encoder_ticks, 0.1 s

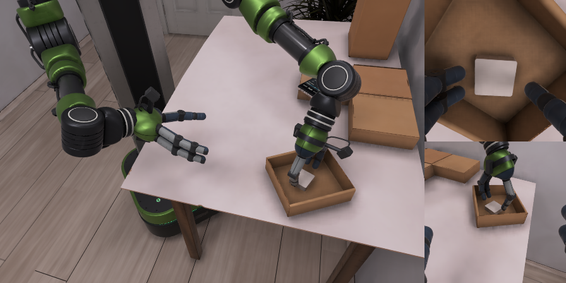R joints 1 6 86 67 -104 0, 545 -16 187, 46 82 -34, 89 -42 20, 126, tips 0 -75 146, 12 74 147, -12 74 147. L joints 5 33 45 43 -71 93, 668 193 45, 1 -3 -100, 34 -94 3, 61, tips 0 39 145, 12 -38 147, -12 -39 147. Torso joints 730. Camera 972 -170 644, -63 27 -73, 47 88 -8
2060,2118,3024,2811,862,2047,126,0,-75,146,12,74,147,-12,74,147,2100,2418,2564,2536,1243,3103,61,0,39,145,12,-38,147,-12,-39,147,730

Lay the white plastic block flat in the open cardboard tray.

2061,2118,3024,2811,862,2046,126,0,-75,146,12,74,147,-12,74,146,2101,2380,2722,2514,1153,3186,62,0,40,145,12,-39,147,-12,-40,147,730
